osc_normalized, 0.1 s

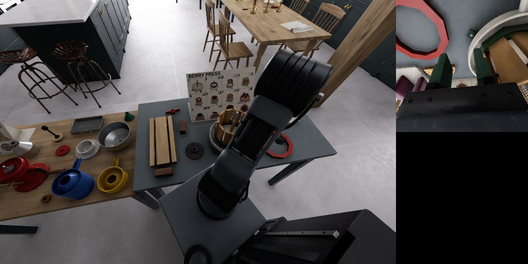R 164 -370 919, 0 0 -100, 33 94 0, 38. Base. Camera 0 127 1522, 48 -31 -82, -55 -84 0

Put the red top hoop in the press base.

[-0.020, -0.060, -0.123, 0.005, -0.002, -0.025, 0.18, 0.000, 0.000, 0.000]
